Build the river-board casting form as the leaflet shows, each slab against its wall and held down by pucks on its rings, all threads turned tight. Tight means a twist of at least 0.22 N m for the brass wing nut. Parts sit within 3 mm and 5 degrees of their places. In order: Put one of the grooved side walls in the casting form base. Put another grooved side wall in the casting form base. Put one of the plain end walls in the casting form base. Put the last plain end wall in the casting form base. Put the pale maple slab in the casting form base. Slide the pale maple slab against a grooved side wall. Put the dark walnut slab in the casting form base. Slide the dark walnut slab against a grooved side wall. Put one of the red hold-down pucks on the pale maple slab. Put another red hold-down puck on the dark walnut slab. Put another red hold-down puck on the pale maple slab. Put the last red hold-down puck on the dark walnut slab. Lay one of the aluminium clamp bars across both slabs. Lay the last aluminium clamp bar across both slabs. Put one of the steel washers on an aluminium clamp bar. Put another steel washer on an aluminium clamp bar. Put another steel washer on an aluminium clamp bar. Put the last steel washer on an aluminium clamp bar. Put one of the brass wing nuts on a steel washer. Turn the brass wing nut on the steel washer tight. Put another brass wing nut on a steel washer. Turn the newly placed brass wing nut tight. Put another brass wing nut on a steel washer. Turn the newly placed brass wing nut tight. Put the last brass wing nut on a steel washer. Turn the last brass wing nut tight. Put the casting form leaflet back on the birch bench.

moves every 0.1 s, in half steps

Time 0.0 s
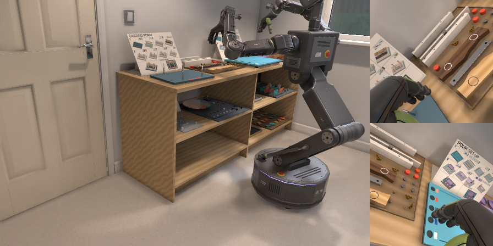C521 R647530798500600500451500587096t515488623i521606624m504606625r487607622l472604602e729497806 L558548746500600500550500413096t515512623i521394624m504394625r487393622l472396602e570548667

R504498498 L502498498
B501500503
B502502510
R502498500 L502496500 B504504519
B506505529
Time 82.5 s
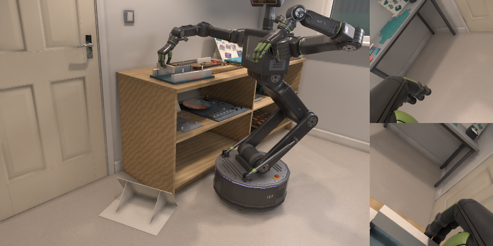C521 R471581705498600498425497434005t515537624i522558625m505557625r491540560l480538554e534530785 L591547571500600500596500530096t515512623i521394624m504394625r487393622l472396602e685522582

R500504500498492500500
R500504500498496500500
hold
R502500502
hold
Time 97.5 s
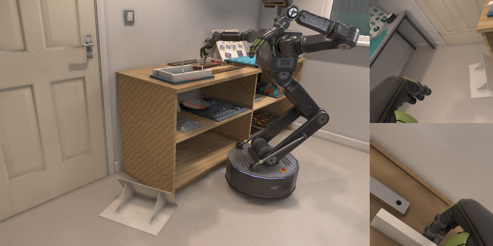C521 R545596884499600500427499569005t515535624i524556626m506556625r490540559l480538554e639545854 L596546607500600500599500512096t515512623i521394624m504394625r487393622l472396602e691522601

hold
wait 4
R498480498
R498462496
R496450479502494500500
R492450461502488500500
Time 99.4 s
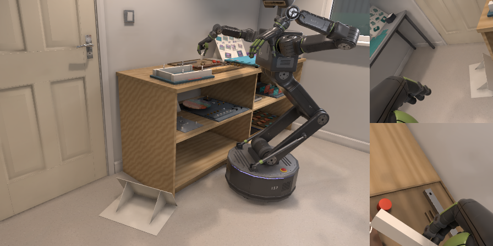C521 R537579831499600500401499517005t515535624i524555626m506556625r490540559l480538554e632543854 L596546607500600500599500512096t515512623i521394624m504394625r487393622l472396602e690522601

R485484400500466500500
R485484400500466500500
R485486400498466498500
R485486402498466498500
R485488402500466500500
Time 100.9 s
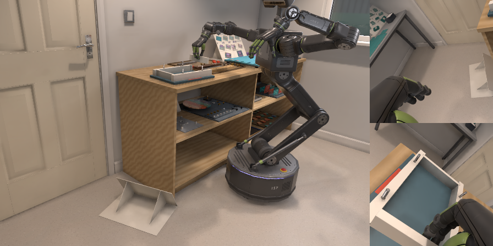C521 R526574756499600500424500435005t515535624i524555626m506556625r490540559l480538554e586530836 L596547606500600500599500512096t515512623i521394624m504394625r487393622l472396602e691522601

R500518496
R500510500
R500502502
hold
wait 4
R502498504
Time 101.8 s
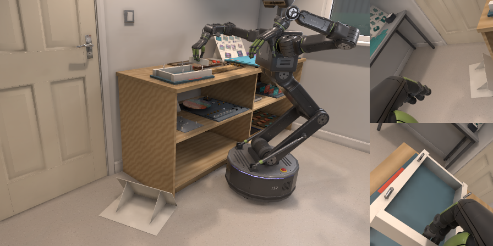C521 R526577755499600500425499434005t515535624i524555626m506556625r490540559l480538554e586531835 L596547606500600500599500512096t515512623i521394624m504394625r487393622l472396602e691522601

hold
hold
hold
R500514500500500498500
R502526498502502496500
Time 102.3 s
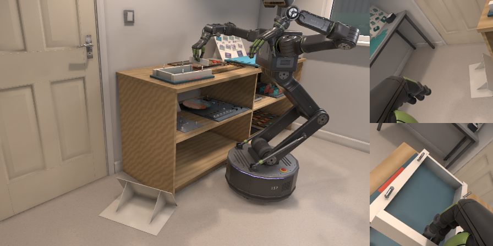C521 R526578755500600500424500434005t515535624i524555626m506556625r490540559l480538554e586531836 L596546606500600500599500512096t515512623i521394624m504394625r487393622l472396602e691522601

R502524498
R500516498500502498500
R500508500
hold
hold
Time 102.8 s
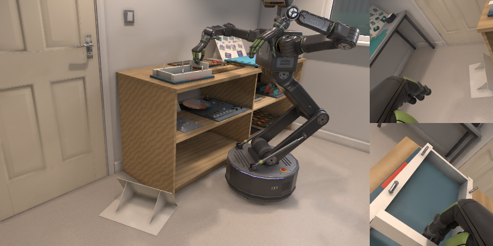C521 R527582755502600501424502436005t515535624i524555626m506556625r490540559l480538554e585532835 L596547606500600500599500512096t515512623i521394624m504394625r487393622l472396602e691522601

R500500500502500500500
R500502500
R500504500
R502506500
R502508500
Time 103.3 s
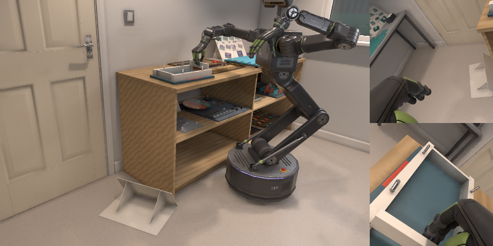C521 R527584755501600502424502436005t515535624i524555626m506556625r490540559l480538554e584533835 L596547606500600500599500512096t515512623i521394624m504394625r487393622l472396602e691522601

R500508502
hold
hold
hold
R500516500500502500500
R500530500
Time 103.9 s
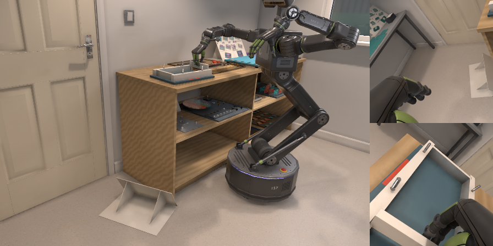C521 R527586755501600502423502436005t515535624i524555626m506556625r490540559l480538554e584534835 L596547606500600500599500512096t515512623i521394624m504394625r487393622l472396602e691522601

R500532500
R500524500
R500518502
R500512502
R500506502
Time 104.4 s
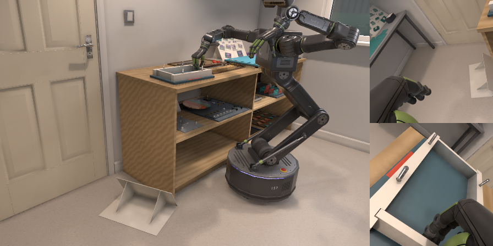C521 R527593755502600502423502436005t515535624i524555626m506556625r490540559l480538554e584536835 L596547606500600500599500512096t515512623i521394624m504394625r487393622l472396602e691522601

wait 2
Rt503522491i497488495m499489494l499500500
Rt501500500i500499500m500499500l500500501
Rt500498500i500502500m500502500l501500500
Rt500496500i500504500m500504500l501500500
Rt500492500i501512500m500510500r500500502l500500501
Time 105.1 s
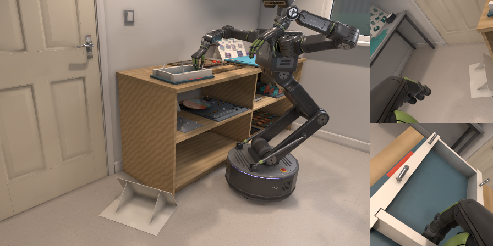C521 R527593755501600502423502436011t515532624i524558626m506558626r490540559l479538554e584536835 L596547606500600500599500512096t515512623i521394624m504394625r487393622l472396602e691522601

Rt500492500i500512499m500510499
R500500500t500496500i500507499m500506499l500501504
Ri499501500m500501500r500500502
Rt500502500i500498500r500500502
Rr500500502
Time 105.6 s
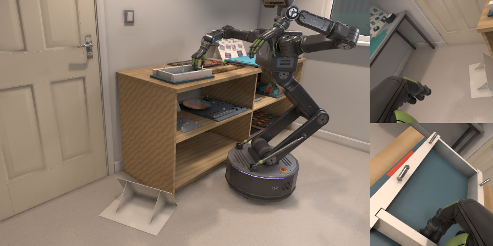C521 R527593755501600502423502436025t515527624i524567625m506567625r490540563l479539558e584537835 L596547606500600500599500512096t515512623i521394624m504394625r487393622l472396602e691522601

Ri500499500r500500502l500500501
Rr500500502
Rr500500502
R500486502t500487500i500513500m500513500r500500502
R500462502t500478500i500522500m500522500
R502440502500498500500e506474503
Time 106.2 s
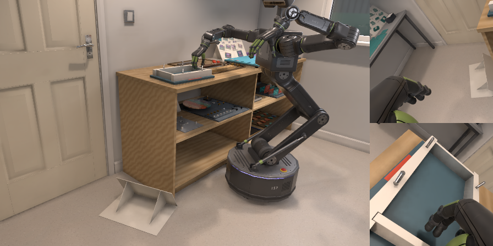C521 R527588755501600502423502436054t515513624i524582626m506582626r490540566l478539559e584535835 L596547606500600500599500512096t515512623i521394624m504394625r487393622l472396602e691522601

R507430507500494500500t500488500e511468505
R514442518500486500500e521482514
R525470529500474500500
R532490538498466500500
R534498542498464500500
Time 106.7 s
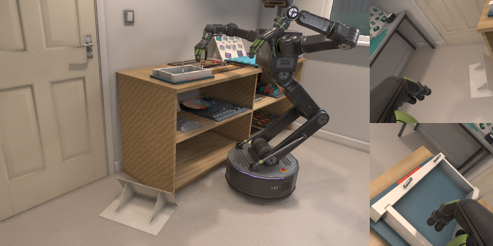C521 R533578762500600501438501421068t515505624i524588625m506588625r490540566l479539559e591533840 L596547606500600500599500512096t515512623i521394624m504394625r487393622l472396602e690522601

R532500540500464500500
R532502538500462500500
R532502538500462500500
R532502538500464500500
R534504536500464498500
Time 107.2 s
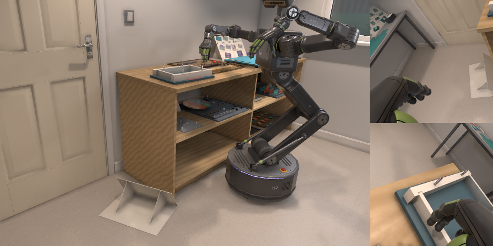C521 R542579772499600502469501405068t515505624i524588625m506588625r490540566l479539559e601536846 L596546606500600500599500512096t515512623i521394624m504394625r487393622l472396602e690522601

R534504536500464498500
R532502536500464500500
R532502536500462500500
R532504538500462498500
R532504536500464498500
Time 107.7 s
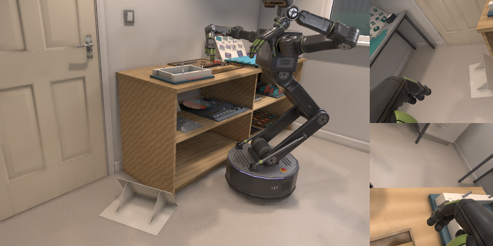C521 R552580782499600501503501400068t515505624i524588625m506588625r490540566l479539559e607538849 L596546606500600500599500512096t515512623i521394624m504394625r487393622l472396602e690522601

R532504536500464498500
R534504538500464498500
R534504538500464500500
R534504538500462500500
R536504540500464498500
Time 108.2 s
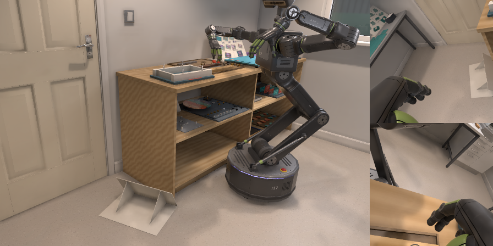C521 R561581792498600501538501407068t515505624i524588625m506588625r490540566l479539559e612539851 L596546606500600500599500512096t515512623i521394624m504394625r487393622l472396602e690522601

R538504540500464498500
R538504540500464498500
R536504540500464498500
R530506535502470500500
R525512529502478500500
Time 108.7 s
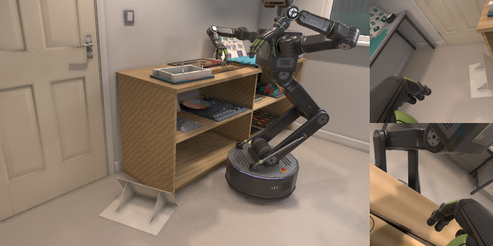C521 R571582802498600500563502422068t515505624i524588625m506588625r490540566l479539559e618540852 L596546606500600500599500512096t515512623i521394624m504394625r487393622l472396602e691522601

R516516520500486498500
R507518509
R500514502
R498506500
hold
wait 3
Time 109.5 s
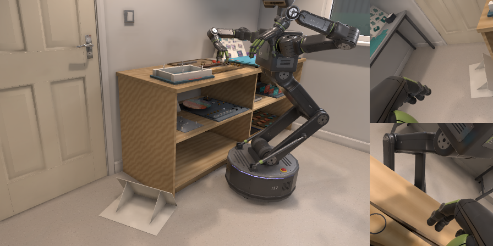C521 R573586805499600501568501426068t515505624i524588625m506588625r490540566l479539559e619541853 L596546606500600500599500512096t515512623i521394624m504394625r487393622l472396602e690522601

R496500498
hold
hold
hold
R498514500
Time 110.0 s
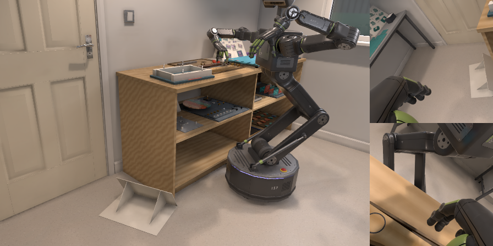C521 R573587804499600501567501426068t515505624i524588625m506588625r490540566l479539559e619541852 L596546606500600500599500512096t515512623i521394624m504394625r487393622l472396602e691522601

R498530502
R498536502
R498534500500498500500
R498530500
R498526500
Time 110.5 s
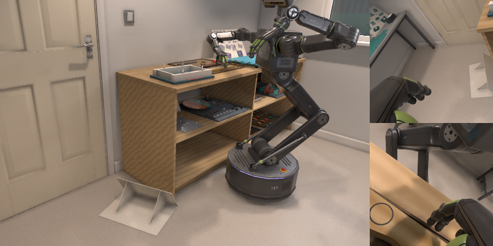C521 R573596805499600501568501427068t515505624i524588625m506588625r490540566l479539559e619541852 L596546606500600500599500512096t515512623i521394624m504394625r487393622l472396602e691522601

R500520500
R500516500
hold
hold
hold
Rt500506500i500495500m500495500
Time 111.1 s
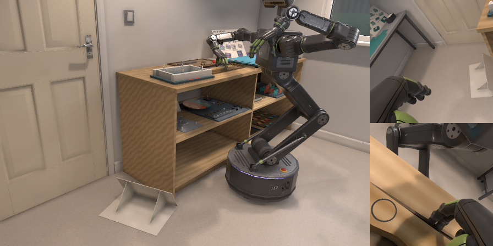C521 R573599805499600501568501427068t515505624i524588625m506588625r490540566l479539559e618542852 L596546606500600500599500512096t515512623i521394624m504394625r487393622l472396602e691522601

hold
Rm500495500
Rt500505500i500495500m500495500
Rt500504500i500495500m500495500
Rt500504500i500495500m500499500
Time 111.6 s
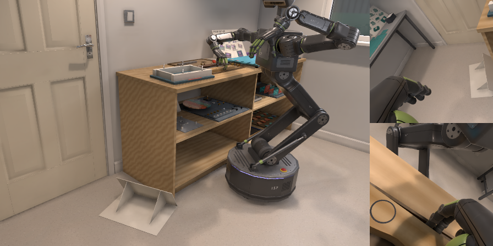C521 R573599805499600501568501427052t515513624i524581626m506581626r490540566l479539559e618542852 L596546606500600500599500512096t515512623i521394624m504394625r487393622l472396602e691522601

Rt500504500i500499500m500501500
Rt500508499i500496499m500496499
Rt502525495i499488498m500486497r500500498l501501498
Rt503539488i498479496m500479494r500500497
Rt504543485i498477495m499478493l501501497
Rt504544485i498475495m499477493r500500497
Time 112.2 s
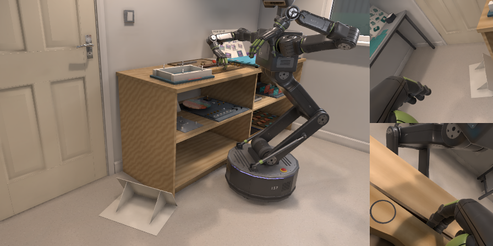C521 R573599805499600501568501427047t515517624i524579625m506579625r490540563l479540557e618542852 L596546607500600500599500512096t515512623i521394624m504394625r487393622l472396602e691522601

Rt504544484m499476492r500500497l500500498
Rl500500498
Rm500477493r500500497l500500498
Rl501498499
hold
hold
Rl501500500
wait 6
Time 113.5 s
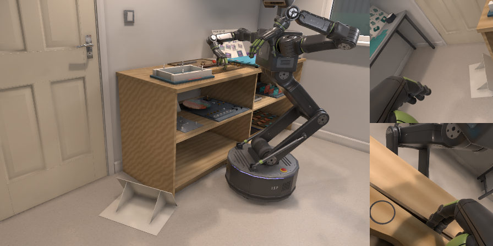C521 R573599805499600501568502427047t515517624i524578625m507579625r490540559l480538554e618542852 L596546606500600500599500512096t515512623i521394624m504394625r487393622l472396602e691522601

R498482500
R496464498
R491452493500506500500
R484450484500514498500
R471462473500524498500
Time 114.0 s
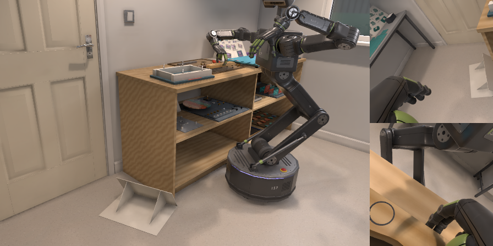C521 R571590803499600501564501423047t515516624i525578625m507579625r490540559l480538554e618541852 L596546607500600500599500512096t515512623i521394624m504394625r487393622l472396602e690522601

R460478465500532500500
R458486463500536500500e482492496
R461486466500538500500e486490496 Le502496502
R463486468500538502500
R465488470498536502500
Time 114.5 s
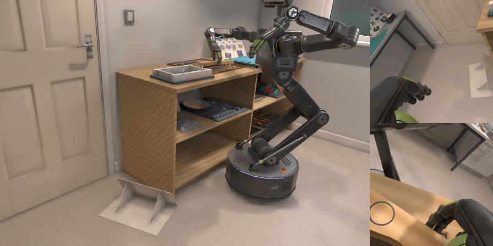C521 R560585794500600501535501406047t515516624i525578625m507579625r490540559l480538554e613539851 L596547606500600500599500512096t515512623i521394624m504394625r487393622l472396602e691522601

R467488470498536500500
R469490472500536500500
R469490472500536502500
R469488472500536502500
R471488473500536500500
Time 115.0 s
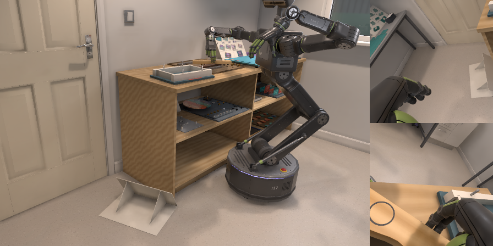C521 R552583786500600500501500400047t515516624i525578625m507579625r490540559l480538554e610539850 L596546606500600500599500512096t515512623i521394624m504394625r487393622l472396602e691522601

R473490473500536500500
R473490475500536502500
R473490475500536502500
R473492475498538500500
R472492477498538500500
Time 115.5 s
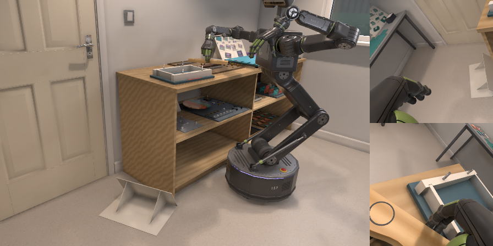C521 R544581779500600500467500406047t515517624i525578625m507579625r490540559l480538554e607538849 L596546606500600500599500512096t515512623i521394624m504394625r487393622l472396602e691522601

R475492475500536502500
R475490475500536502500e485488492
R474492477500536500500e483486492
R474492477500536500500
R474492477500536500500
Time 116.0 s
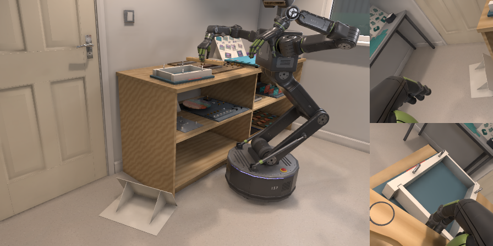C521 R537579772499600499437499422047t515516624i525578625m507579625r490540559l480538554e603536847 L596547606500600500599500512096t515512623i521394624m504394625r487393622l472396602e691522601

R475492475500536500500
R474494477500538500500
R474494477500538500500
R475492475500536500500
R475494475500536500500
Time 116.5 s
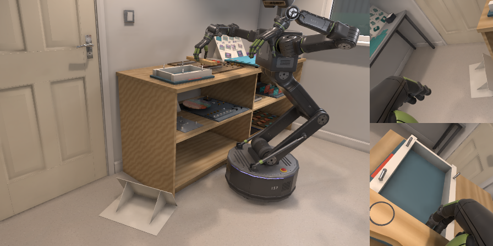C521 R530577765500600499414500448047t515516624i525578625m507579625r490540559l480538554e594533842 L596546606500600500599500512096t515512623i521394624m504394625r487393622l472396602e691522601

R474494477500538502500
R474494477500538502500
R473494475500536500500e458480463
R473494475500536500500
R473494475500536500500
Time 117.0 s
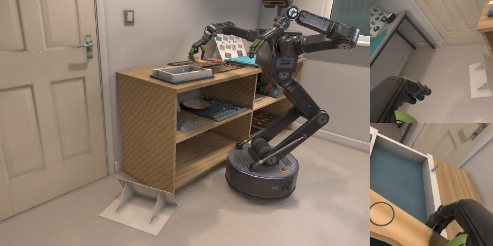C521 R523576758499600499402499481047t514517624i525578625m507579625r490540559l480538554e582529832 L596547606500600500599500512096t515512623i521394624m504394625r487393622l472396602e691522601

R475496475500536500500
R475496475500536500500
R473496475500536500500
R471496473500536500500
R471496473500536500500
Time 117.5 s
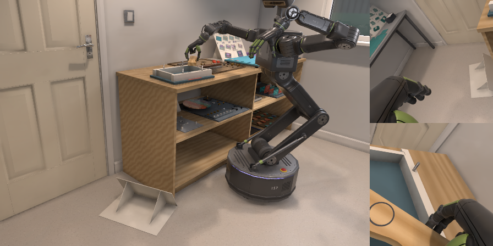C521 R515576751500600499401500515047t514516624i525578625m507579625r490540559l480538554e571527819 L596547606500600500599500512096t515512623i521394624m504394625r487393622l472396602e691522601

R471496473500536500500e465486436
R471498473500536500500e469488436
R469498472500536502500e469494432
R467500472502536500500e472498429
R465498468500536500500e474500425
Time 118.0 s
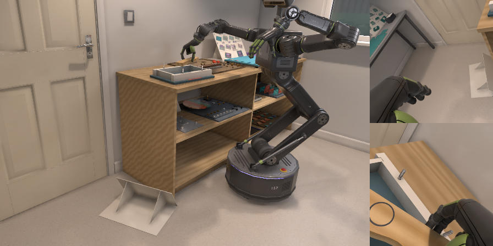C521 R506576743500600499412500548047t514517624i525578625m507579625r490540559l480538554e563525800 L596547606500600500599500512096t515512623i521394624m504394625r487393622l472396602e691522601

R465500466500536500500e478504423
R463500466500534502500e481504417
R465504468500532502500
R474512477500524502500
R485518486500514500500
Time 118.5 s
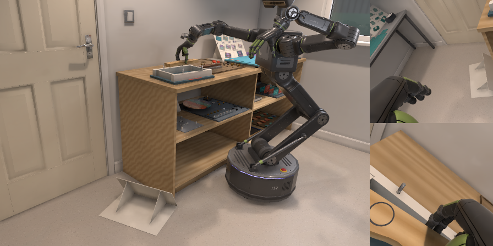C521 R497578733500600499431501572047t514516624i525578625m507579625r490540559l480538554e558527780 L596547606500600500599500513096t515512623i521394624m504394625r487393622l472396602e691522601

R494522495500508500500
R498518500
hold
R502500500
hold
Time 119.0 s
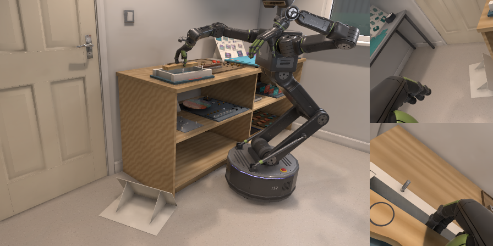C521 R496582733500600499434501575047t514516624i525578625m507579625r490540559l480538554e557530777 L596547606500600500599500512096t515512623i521394624m504394625r487393622l472396602e691522601

hold
hold
hold
R504496504
R505494507
R504494504
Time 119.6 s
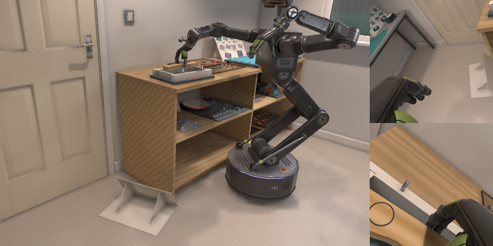C521 R496582733500600499433501575047t514516624i525578625m507579625r490540559l480538554e557529778 L596547606500600500599500512096t515512623i521394624m504394625r487393622l472396602e691522601

R502496502
hold
hold
R502504500500504500500
R502508500500506502500
R502508500500506502500
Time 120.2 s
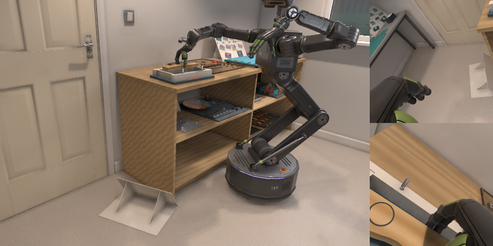C521 R496584733499600499436500577047t514516624i525578625m507579625r490540559l480538554e557530777 L596547606500600500599500512096t515512623i521394624m504394625r487393622l472396602e691522601

R502504502
hold
R502498502
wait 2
R502500504
R500502504
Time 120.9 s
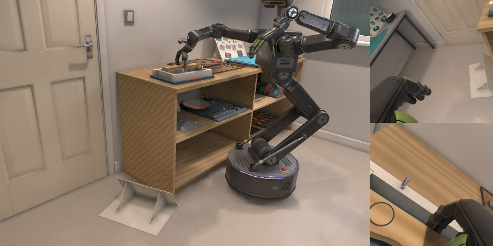C521 R496585733499600499436500577047t514516624i525578625m507579625r490540559l480538554e557531777 L596547606500600500599500512096t515512623i521394624m504394625r487393622l472396602e691522601

R500504504
R502504502
R502504500
R502502502
R502500502
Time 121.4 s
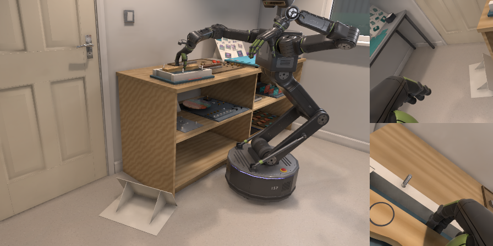C521 R496587733499600499436500577047t514516624i525578625m507579625r490540559l480538554e557532777 L596547606500600500599500512096t515512623i521394624m504394625r487393622l472396602e691522601

hold
hold
hold
R502514500500500498500
R502530500
R502530502
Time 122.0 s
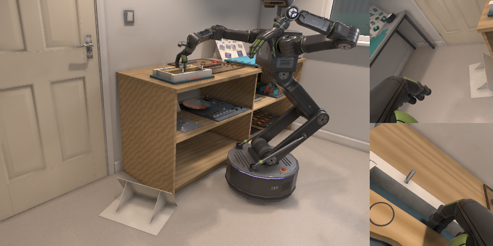C521 R496591732500600499436501577047t514516624i525578625m507579625r490540559l480538554e557534776 L596547606500600500599500512096t515512623i521394624m504394625r487393622l472396602e691522601

R502522502498502500500
R502516502
R502510502
R502504502
hold
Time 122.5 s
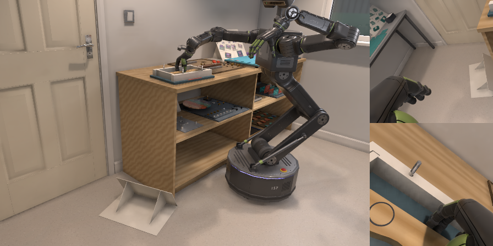C521 R496595733500600498437501578047t514516624i525578625m507579625r490540559l480538554e557537776 L596547606500600500599500512096t515512623i521394624m504394625r487393622l472396602e691522601

hold
R502500502t502524495i499488498m499488497l499500500
Rt499500500i500499500m500499500l500500501e500494498
Rt500498500i500502500m500502500l501500500
Rt500496500i500504500m500504500l501500500
Rt501489499i500510500m500510500r500500502l500500501
